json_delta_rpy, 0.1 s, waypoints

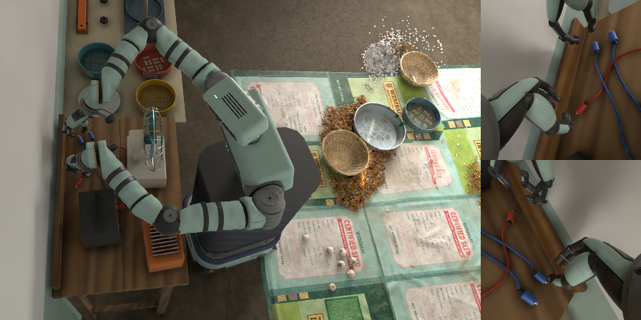R 613 -269 70, 1 -1 -100, 99 15 1, 23, tips 12 21 104, 18 57 105, 3 58 105. L 641 -110 76, 3 19 -98, -73 68 11, 13, tips 14 -21 90, 14 -58 92, 5 -36 62. Base. Camera 609 562 1469, -32 -36 -87, -92 34 20

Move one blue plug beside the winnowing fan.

{"right": {"position": {"x": -0.4, "y": -0.4, "z": -1.0}, "rotation": {"roll": 0.1, "pitch": 0.1, "yaw": 0.3}, "grip": 0.30, "thumb": {"thumb_x": 0.2, "thumb_y": -0.3, "thumb_z": 0.0}, "index": {"index_x": 0.0, "index_y": -0.3, "index_z": -0.1}, "middle": {"middle_x": 0.0, "middle_y": -0.2, "middle_z": 0.1}}, "left": {"position": {"x": 6.6, "y": -8.6, "z": -17.8}, "rotation": {"roll": -1.3, "pitch": -7.1, "yaw": 1.8}, "grip": 0.17, "thumb": {"thumb_x": 0.6, "thumb_y": 1.0, "thumb_z": 0.5}, "index": {"index_x": 0.0, "index_y": -0.4, "index_z": -0.1}, "middle": {"middle_x": 0.0, "middle_y": 0.2, "middle_z": 0.0}}, "base": {"forward": 0.5, "left": 0.0, "turn_left": 0.0}}
